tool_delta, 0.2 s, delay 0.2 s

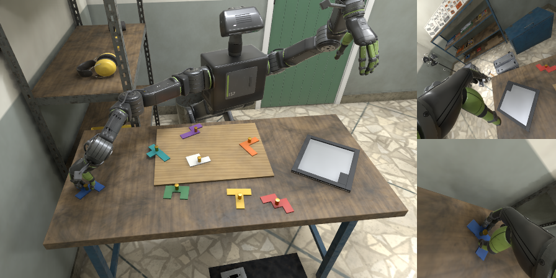R -451 811 702, 0 100 1, -95 0 30, 29, tips 15 25 124, 24 69 125, 6 69 125, -10 41 66, -22 39 59. L 458 423 878, -1 100 0, -39 0 92, 96, tips 15 12 123, 21 -106 124, 4 -106 125, -13 -107 122, -28 -104 102. Base. Camera 1687, 0 64 76, 100 1 0

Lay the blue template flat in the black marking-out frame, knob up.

R501501504500500500491t500508500i500492500m500493500r500500500l500500500 L500500500 B500500500
